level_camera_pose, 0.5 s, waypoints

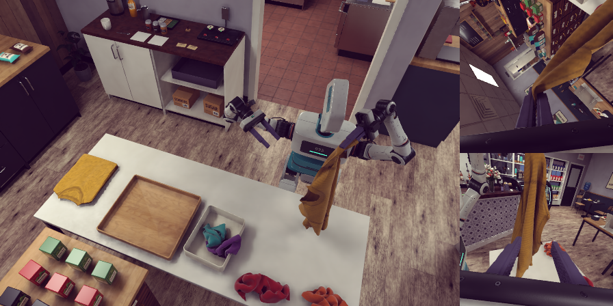R 199 1148 1024, 65 31 -69, -73 0 -69, 64. L 444 950 817, -74 23 -63, 46 86 -23, 4. Base. Camera 1721, 0 77 64, 100 1 0
R550787506565531431427500431064 L611738454426523437546586477004 B500500500

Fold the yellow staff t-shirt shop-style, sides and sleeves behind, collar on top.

L610737454427520434561563452000
